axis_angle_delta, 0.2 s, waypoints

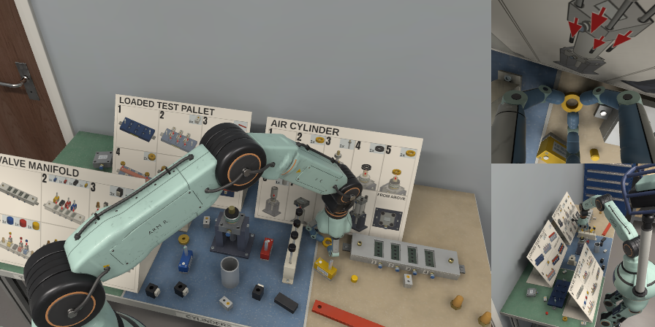R 430 -455 0, 6 1 -100, -21 -98 -2, 26, tips 0 -22 132, 17 10 132, -18 10 132. Base. Camera -355 -417 979, 72 18 -67, 25 -97 0

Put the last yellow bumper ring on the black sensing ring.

position: 0.0 0.0 1.4; gripper: 1.1; thumb: 0.0 0.5 -0.2; index: -0.6 -0.3 -0.3; middle: 0.5 -0.3 -0.3
base: 0.0 0.0 0.0
